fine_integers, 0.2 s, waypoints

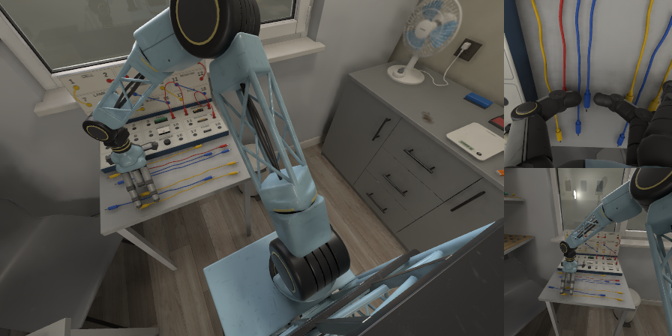R 614 335 10, 0 0 -100, -100 5 0, 19, tips 0 -23 158, 30 125 157, 0 19 160, -30 124 157. Base. Camera 5 169 692, 54 -27 -80, -46 -89 0
61408,33534,1036,-21675,22698,20,1893,0,-2285,15815,3035,12467,15658,0,1938,16048,-3034,12438,15661,0,0,0

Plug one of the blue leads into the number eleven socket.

61410,33541,719,-21731,22724,14,930,0,-1685,15815,3034,12382,15742,0,1338,16048,-3034,12430,15759,13,0,-2
